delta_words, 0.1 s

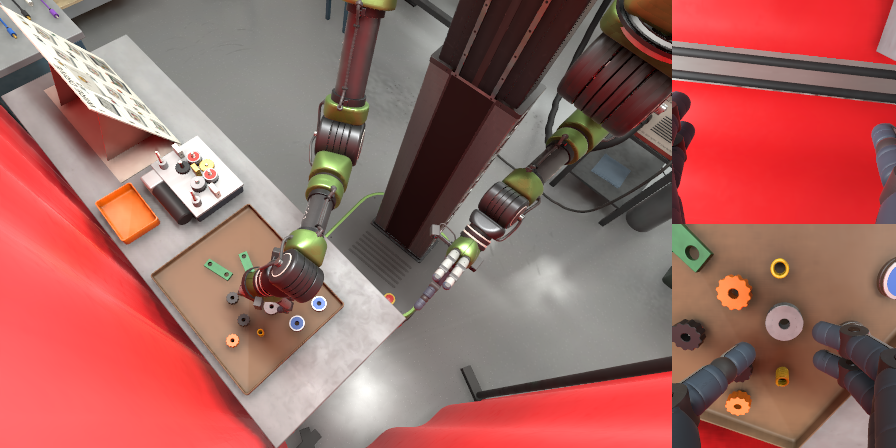R -88 937 250, 1 100 0, 98 -1 -20, 41, tips 0 -30 146, 12 29 147, -12 29 147. L 240 786 234, -66 -7 -75, -5 100 -5, 126, tips 0 75 145, 12 -74 147, -12 -74 147. Base. Camera 1857, 6 90 43, 100 -7 0

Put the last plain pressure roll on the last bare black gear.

R down 10 away 1 tipaway 0 open 1t500500500i500500500m500500500 L right 0 tipaway 0i500500500m500500500 B500500500
